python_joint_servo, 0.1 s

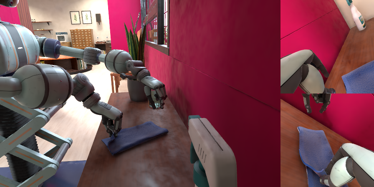R joints 78 58 -97 118 -143 69 -96, 533 -254 635, 1 0 -100, 98 -18 1, 0, tips 18 36 125, 16 53 126, 7 45 63, -10 43 56. L joints 78 0 -85 47 86 -31 -10, 711 -146 693, 18 -25 -95, -59 75 -31, 17, tips 15 -24 124, 15 -70 125, 6 -43 74, -10 -40 66. Torso joints 164. Camera 616 -838 974, 3 95 -31, 100 -5 -4
right.servo_j([1.368, 1.014, -1.701, 2.056, -2.491, 1.206, -1.680])
right.gripper.move(0.000)
right.move_thumb(0.018, 0.036, 0.125)
right.move_index(0.016, 0.053, 0.126)
right.move_middle(0.007, 0.045, 0.063)
right.move_ring(-0.010, 0.043, 0.056)
left.servo_j([1.362, -0.003, -1.480, 0.815, 1.497, -0.533, -0.175])
left.gripper.move(0.017)
left.move_thumb(0.015, -0.024, 0.124)
left.move_index(0.015, -0.070, 0.125)
left.move_middle(0.006, -0.043, 0.074)
left.move_ring(-0.010, -0.040, 0.066)
torso.move(0.164)

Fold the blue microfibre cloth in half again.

right.move_thumb(0.017, 0.057, 0.117)
right.move_index(0.020, 0.033, 0.118)
right.move_middle(0.007, 0.045, 0.062)
left.servo_j([1.364, 0.000, -1.484, 0.821, 1.491, -0.532, -0.162])
left.move_ring(-0.010, -0.040, 0.065)
